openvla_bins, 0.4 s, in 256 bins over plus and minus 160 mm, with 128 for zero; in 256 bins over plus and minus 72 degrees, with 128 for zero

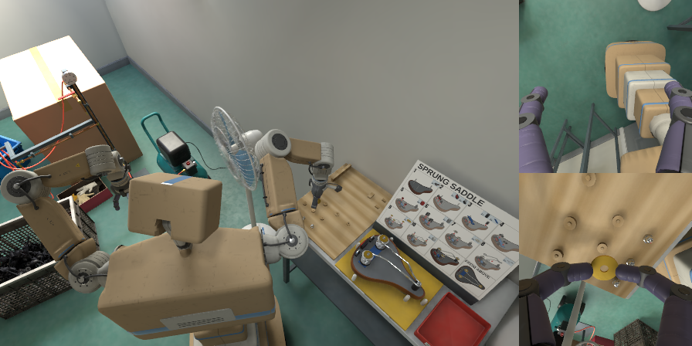R 242 120 1310, 7 63 77, -39 73 -56, 22, tips 0 -21 130, 0 18 131. L -457 118 1159, 7 63 77, 99 -14 3, 126, tips 0 75 146, 0 -74 147. Base. Camera 1203, -7 -63 -77

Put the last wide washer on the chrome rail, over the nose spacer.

182 166 73 129 134 136 14 128 128 128 128 128 128 129 128 128 128 128 128 255 128 128 128 128 128 128 128 128 128
